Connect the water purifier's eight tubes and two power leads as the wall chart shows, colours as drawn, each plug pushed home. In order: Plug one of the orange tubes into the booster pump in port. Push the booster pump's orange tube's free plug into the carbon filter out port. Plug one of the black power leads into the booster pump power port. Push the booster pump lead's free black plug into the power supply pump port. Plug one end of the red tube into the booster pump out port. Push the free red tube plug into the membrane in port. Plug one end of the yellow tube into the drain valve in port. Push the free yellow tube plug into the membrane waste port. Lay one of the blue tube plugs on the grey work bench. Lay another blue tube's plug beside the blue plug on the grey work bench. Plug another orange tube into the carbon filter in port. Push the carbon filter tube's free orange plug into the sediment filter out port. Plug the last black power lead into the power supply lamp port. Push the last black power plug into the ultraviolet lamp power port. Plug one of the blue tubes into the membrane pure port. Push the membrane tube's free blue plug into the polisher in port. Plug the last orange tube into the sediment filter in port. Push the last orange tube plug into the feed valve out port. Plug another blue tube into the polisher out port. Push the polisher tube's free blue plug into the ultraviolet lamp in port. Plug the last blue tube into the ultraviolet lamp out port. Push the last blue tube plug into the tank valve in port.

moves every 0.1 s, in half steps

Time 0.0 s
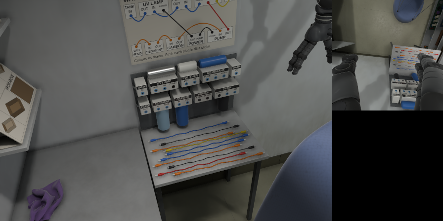C537 R639650500500600500404500471152t500408677i515590678m485590678e721529433

R498498497
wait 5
R498496497
hold
hold
hold
R498494497
R498484497e504492502
R498472497e505478504
R498460497e502466503
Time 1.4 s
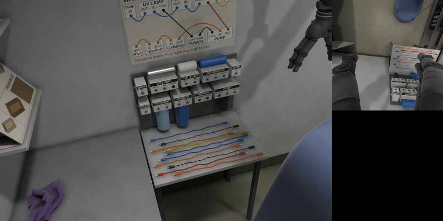C537 R639646500500600500404500471152t500408677i515590678m485590678e721526433

R498450497e503462501
R498446497e503460498
R498450497e503460501
R498456497e502462503
R498456497e502462503
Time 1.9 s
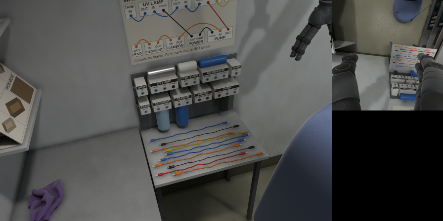C537 R639634500500600500404500471152t500408677i515590678m485590678e721514432

R498456497e504464502
R498456497e504464502
R500458496e504464502
R500458496e504464502
R498458497e503466505
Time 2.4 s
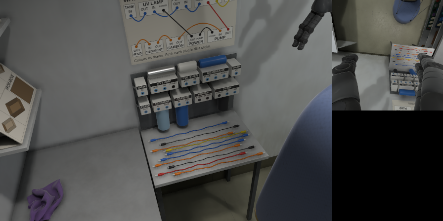C537 R639622500500600500404500471152t500408677i515590678m485590678e721503432

R498458497e503464505
R498458497e503462505
R498456497e502462503
R498458497e503466505
R497468495e505470508
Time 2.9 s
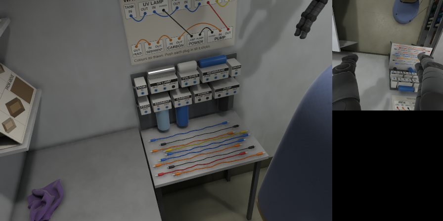C537 R639611500500600500404500471152t500408677i515590678m485590678e721492432

R497482495e505482508
R498494497
hold
hold
hold
hold
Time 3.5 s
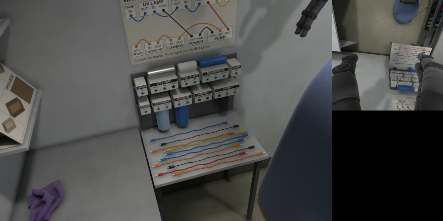C537 R639610500500600500404500471152t500408677i515590678m485590678e721489433

B500500502
B501500510
B503501521
B504501531
B505501540
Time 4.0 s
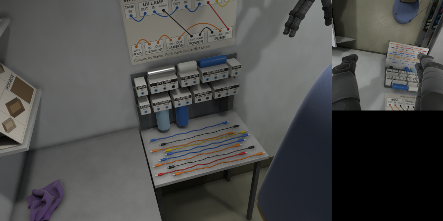C537 R629610503500600500406500466152t500408677i515590678m485590678e714489441

B507502550
B508503559
B509503565
B509503570
B510503576
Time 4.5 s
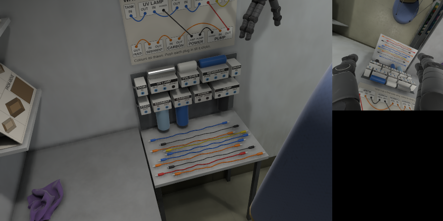C537 R580610510500600500418500443152t500408677i515590678m485590678e683489468

B510503578
B510503578
B510503578
B510503577
B510503573
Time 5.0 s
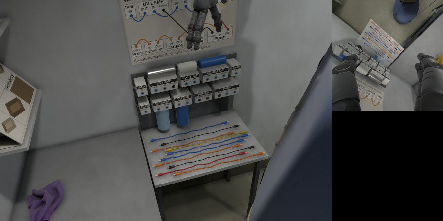C537 R526610501500600500438500421152t500408677i515590678m485590678e636489492

B509503567
B508503560
B507502552
B506502543
B504502533
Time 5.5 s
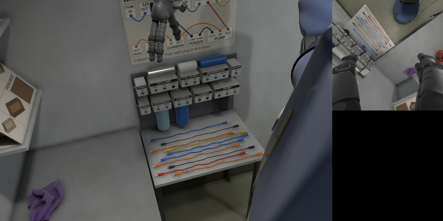C537 R490610487500600500455500411152t500408677i515590678m485590678e598489500

B503501523
B502500513
hold
hold
hold
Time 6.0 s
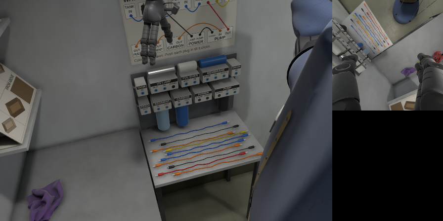C537 R485610484500600500458500409152t500408677i515590678m485590678e590489501

hold
hold
hold
hold
R504496500
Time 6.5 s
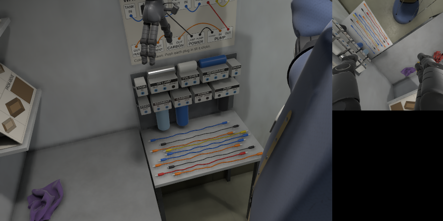C537 R485610484500600500458500409152t500408677i515590678m485590678e590489501

R504496502
R503494505499500503500
R504494507500500504500
R505494508500500504500
R505492511500500504500
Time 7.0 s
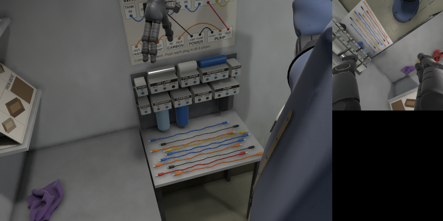C537 R486610487497600499458498409152t500408677i515590678m485590678e594490502

R504492514499502506500e524510509
R505492516499502506500e527510509
R507492519499500506500e529514513
R509492522500500507500e535518514
R510492524500502507500e537520514
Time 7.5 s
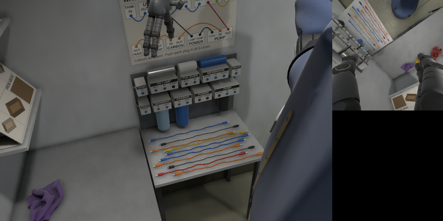C537 R487608492492600498458495410152t500408677i515590678m485590678e601493504

R511494526498502508500e538522516
R510492527499500510500e541522517
R511494529499500510500e543526516
R511494529499502510500e543528516
R512496530499502510500e544532517
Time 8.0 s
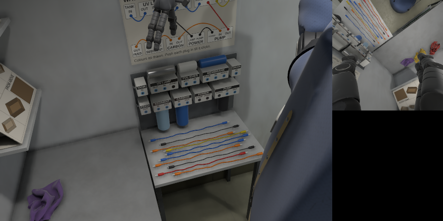C537 R490607502482598496457489410152t500408677i515590678m485590678e613499507

R513496532499502510500e547534518
R516500533499502510500e548536517
R517502534500502512500e548538517
R517504534500502512500e549542519
R518506533499502510500e549544519
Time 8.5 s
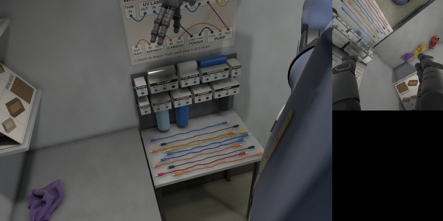C537 R493608511473596495457483411152t500408677i515590678m485590678e626508511

R518510533499504510500e547546518
R520512532498504508500e546548516
R522516531498504508500e546550516
R522520528498504508500e546554516
R523524526497504507500e541556517
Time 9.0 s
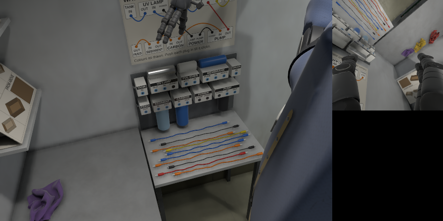C537 R499614522464593493456476413152t500408677i515590678m485590678e638520515

R523530526497504507500e538558516
R521532522497506507500e537556514
R521534518496504505500
R519538516496504505500
R516540514496504505500
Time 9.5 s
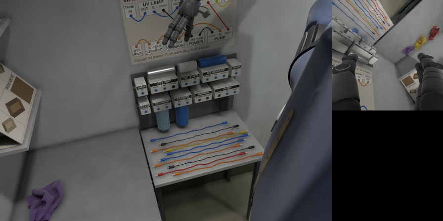C537 R504624529458590490454470416152t500408677i515590678m485590678e648535519

R512542509496502505500e524566516
R509544506496502505500e522570517
R506548501495502503500e513568518
R502550496495500503500e512566516
R497550495496500505500e507566515
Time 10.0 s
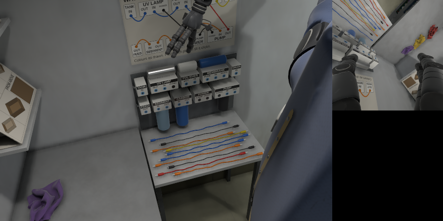C537 R506637530455588486455464418152t500408677i515590678m485590678e653553523

R494548490496498505500e504566514
R490550485495498503500e498566515
R487552482497498502500e493564516
R486552481497496502500e488562515
R484554477496494500500e486560516
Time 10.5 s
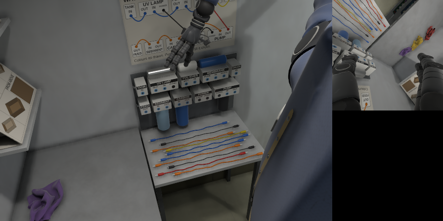C537 R502653527452586480459458419152t500408677i515590678m485590678e652572528

R483554473497494499500e483554515
R482554471497494499500e481552514
R483552468497494499500e477548512
R484552467498494497500
R483552466500492496500
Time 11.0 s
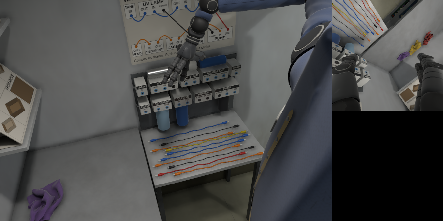C537 R498667520454586475463457418152t500408677i515590678m485590678e645587532

R482552464501492494500
R484550463501490494500
R484548463501490494500e464530513
R484546463501490494500e464520511
R480548456504488495500e452524513
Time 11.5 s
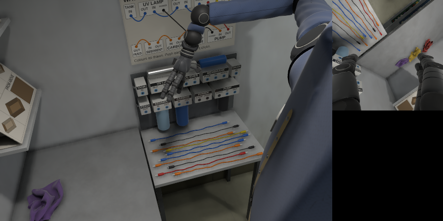C537 R493682511461588472469459415152t500408677i515590678m485590678e636597535

R477552451505484492500e443532514
R479542459503486493500e446524512
R484536463504488495500e456518509
R485532465506488494500e456514509
R487530464506486494500e453516508
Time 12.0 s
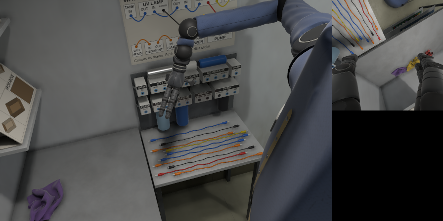C537 R487694500470591471478464409152t500408677i515590678m485590678e621603538

R486526466506486494500e450514507
R487526468507486493500e450508507
R485524469508486495500e448504507
R488520472508486495500e454502505
R491518475508488495500e455500504
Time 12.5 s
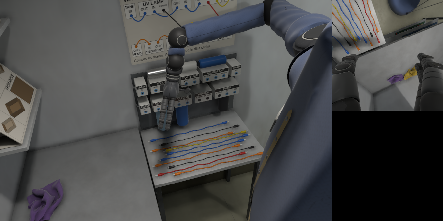C537 R484701493479594474489471405152t500408677i515590678m485590678e607605540

R492518476508488495500e453498504
R493516481508486495500e457498503
R492512484508486495500e454494502
R493510485508488495500e459492502
R493508485508488495500e459488502
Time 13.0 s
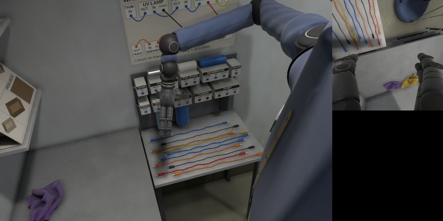C537 R482706489486597479499478402152t500408677i515590678m485590678e595604541

R495508489510488494500e461490501
R496506490511488495500e465490501
R497506492510490496500e467488500
R497504495508490495500e467488500
R498502497508490495500e467484500
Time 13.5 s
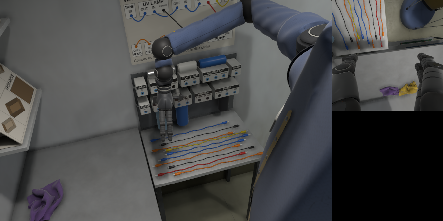C537 R481708488493599486509487401152t500408677i515590678m485590678e584600541

R498502497510490496500
R499500498510492496500e473490498
R498500501508492495500
R498500501507492496500e476484499
R500498500508494497500
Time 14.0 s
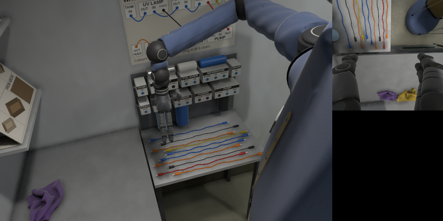C537 R480710489497600493517493402152t500408677i515590678m485590678e576596541

R501496502508494497500e485490498
R500498500505494497500
R500498500505496497500e485490498
R500500500506496499500e486488500
R498494501504496500500
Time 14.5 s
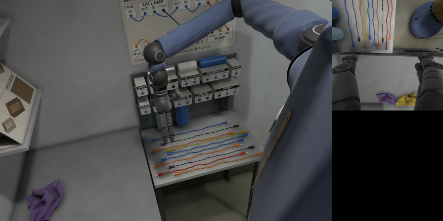C537 R480710490499600498521498402152t500408677i515590678m485590678e571593540

R501496502503498498500
R500494500503498498500
R501498497
R501496497
hold
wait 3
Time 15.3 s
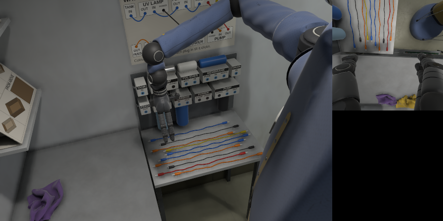C537 R480709491500600499522499403152t500408677i515590678m485590678e570592540

R500496496
R500494493
hold
hold
R507520500503498501500t500501500i500499500m500499500e500500500
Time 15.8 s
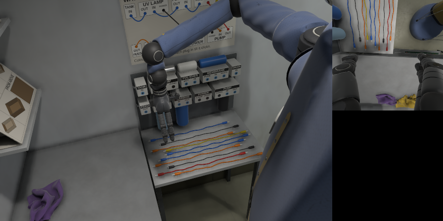C537 R480710490500600500523500403152t500408677i515590678m485590678e569592540

R513546502t500510500i500490500m500490500e506510501
R516574495503500501500t500512500i500488500m500488500e500528500
R517598489506502501500t500511499i500489499m500489499
R512614481507502503500t500508499i500490499m500490499
R509622473508502505500t500507500i500489500m500489500
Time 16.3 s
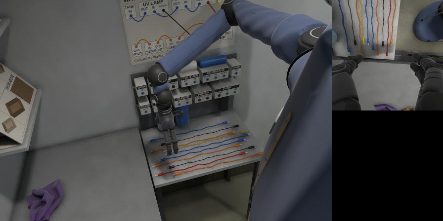C537 R483735488500600504522504403128t500423676i515574678m485574678e565601539

R509626473509502504500t500506500i500488500m500488500e468566487
R514626477509500504500t500506500i500488500m500488500e469564484
R516618483508500505500t500507500i500488500m500488500e481564484
R518606487505502504500t500508500i500488500m500488500e488562484
R516590492504500502500t500508500i500488500m500488500
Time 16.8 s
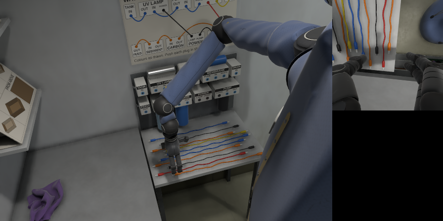C537 R486768484499599510521510403099t500434677i515556678m485556678e556619534

R510572496502500503500t500509500i500488499m500488499
R506554501t500509500i500488493m500488493
R504538500t500510500i500488488m500488488
R502518499t500510500i500487484m500487484
R501504497t500510498i500489488m500489488
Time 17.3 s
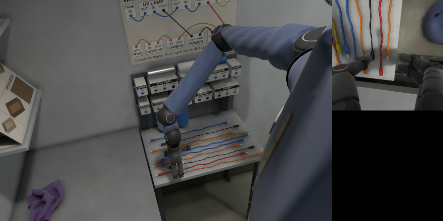C537 R487780485498599511521511403068t500446677i515537667m485537667e555627532

Rt500512491i500490493m500490493
Rt500512486i500491498m500491498
Rt500512485i500488500m500488500
Rt500511490i500495500m500495500
Rt500508495i500495500m500495500
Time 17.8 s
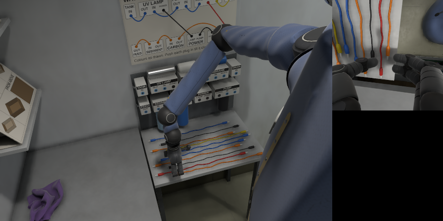C537 R487780485497599511521511403033t500467659i515522660m485522660e556627532

Rt500507499i500497500m500497500
Rt500505500
Rt500505500
Rt500507500
hold
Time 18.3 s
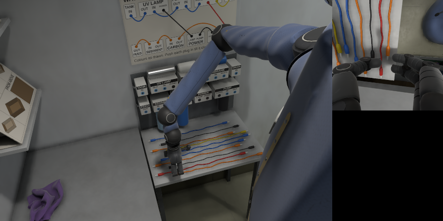C537 R487780485497599511521511403021t500476659i515519660m485519660e556627532

Rt500502500
Rt500501498i500497499m500497499
Rt500502500i500499500m500499500
Rt500503499i500498499m500498499
Rt500502500i500501500m500501500
hold
R502500499
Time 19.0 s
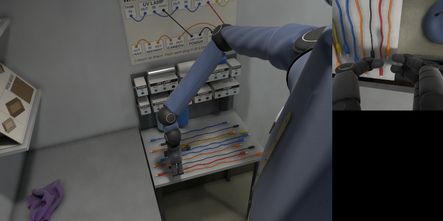C537 R487780485497599511521511403016t500480658i515518660m485518660e556627532

R510518501499500498500
R519538504496500498500
R520548506494498499500
R520550506493498500500
R514540503
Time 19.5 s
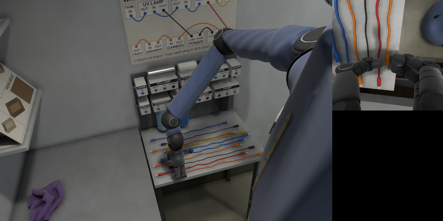C537 R491790486499600507522507403016t500480658i515519660m485519660e558632531

R508528502
R501512497
R501506497500500500500
R501504497
Rt500504501i500496501m500496501
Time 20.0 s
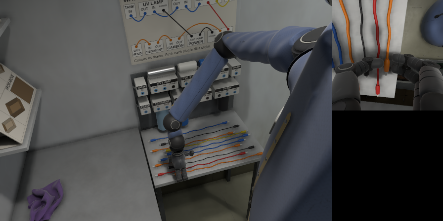C537 R492794487499600506522507403016t500480658i515519659m485519659e558634530

Ri500496501m500496501
Rt500504501i500496501m500496501
Rt500498500i500495500m500495500
Ri500495500m500498500
Rt500498500i500495500m500501500
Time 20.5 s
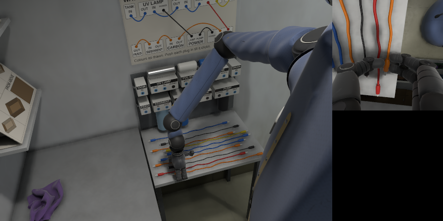C537 R492794487499600506522507403009t500482658i515513660m485514660e558634530

Ri500495500m500502500
Ri500495501
Ri500495500
Ri500495500
Rt500504500i500498499m500498500
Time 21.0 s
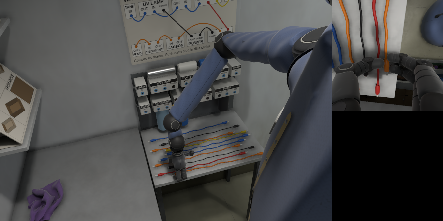C537 R492794487499600506522506403008t500480658i515507660m485514659e558635530

Rt500510496i500494496m500493497
Rt500515493i500490494m500489495
Rt500515492i500488493m500488494
Ri500489494
R503500498494500499500t500509496i500495496m500494497
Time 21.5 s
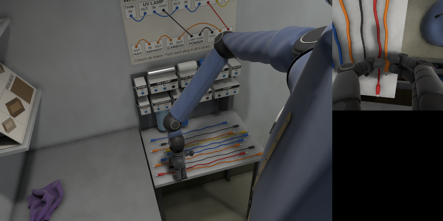C537 R492794487499600506522507403003t500484657i515507660m485512659e558635530

R503500498489500497500t500502500i500504499m500501500
R502500499492500498500t500497501i500510500m500506501
Rt500496502i500510500m500506501
R502500496i500508500m500505501
Rt500499502i500496500m500496500
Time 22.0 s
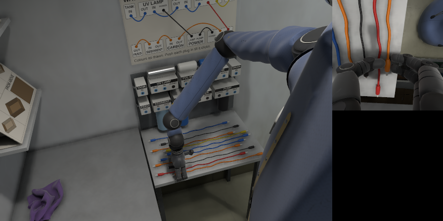C537 R492794487500600502522502402013t500483657i515518660m485518660e559634530

Ri500495500m500495500
Ri500495500
Ri500495500m500499500
Rt500499501i500495500
Ri500495500m500501500
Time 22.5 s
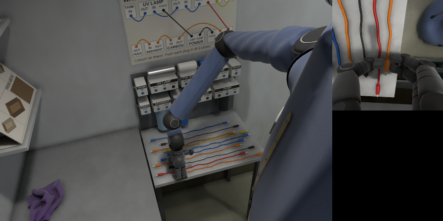C537 R492794487500600502522502402008t500483657i515512660m485514660e559634530

R502502499i500495499
Ri500494499
Rt500502500i500497498m500496498
hold
R502502499t500503500
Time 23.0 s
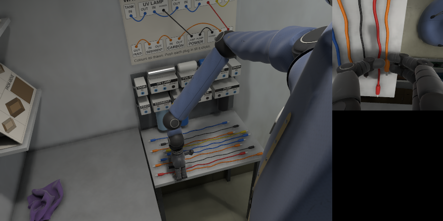C537 R492794487500600502522502402006t500483657i515509661m485514660e559634530

hold
hold
hold
hold
hold
hold
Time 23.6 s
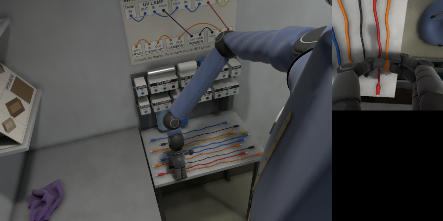C537 R492794487500600502522502402006t500483657i515510660m485514660e559634530

R502478499
R498454501500502500500
R488428507500506500500
R479408515500508500500i500496498e511450517
R476394522499510498500
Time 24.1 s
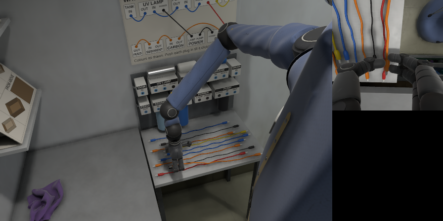C537 R489778490499600502517502402006t500483658i515510660m485513660e562626534

R475384528500512500500
R472382527502512499500
R472382527502512499500m500497499e505444511
R473382524502512499500e507442512
R479380527502514499500e514444510
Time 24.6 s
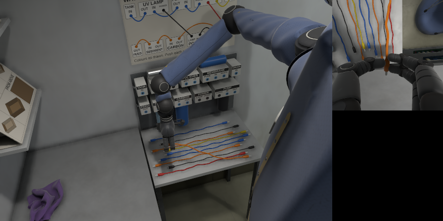C537 R482746497498600503506503400005t500483658i515509660m485513660e567610538

R484380531501516497500t500503499e518446510
R486376535502518499500e520444509
R492378536502524499500
R497376537502532499500
R504378540502538499500
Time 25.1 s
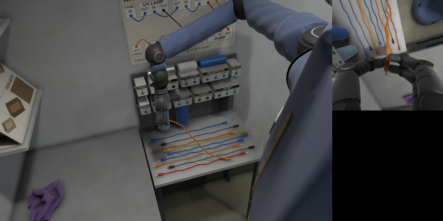C537 R480714508498600504483503402005t500483658i515509660m485513660e575596541

R510380543500544500500e538454507
R516378544500546500500
R525384544502546499500t500503499m500497499
R544416548502546499500i500496499e559474503
R563452552501546502500t500504498i500496498e578472501
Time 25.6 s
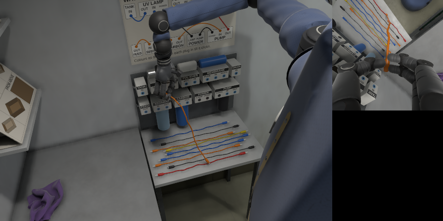C537 R487687521498600505443503418004t500484658i515508661m485512660e589586542

R583498550501546502500i500495498m500496499e585486497
R591536544501546502500t500505497i500495497m500495498e588512494
R597556543501546502500t500506497e596528492
R599558542501546502500i500494497m500495498e597526489
R596558544501544502500t500507497
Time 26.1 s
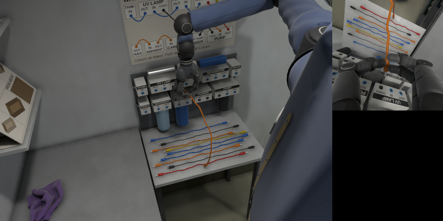C537 R513699534499600506413502450003t500484658i515507660m485512660e615588540

R591552544502542503500t500508496m500494497
R591552544502536503500i500493496m500493497
R593552543502528503500t500509495
R596556544503518501500i500492496m500492497
R597556546503510501500t500510494m500492496
